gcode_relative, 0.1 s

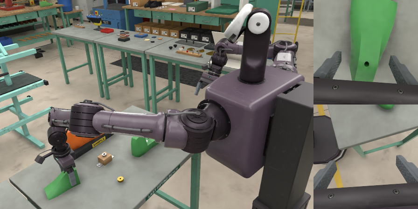R 491 -305 159, 0 50 -87, 100 0 0, 110. L 556 463 39, 0 0 -100, 100 1 0, 88. Base. Camera -341 675 820, 69 -54 -48, -64 -77 -5

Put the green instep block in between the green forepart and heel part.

T2 G91 G1 X0.0 Y-0.3 Z-5.6
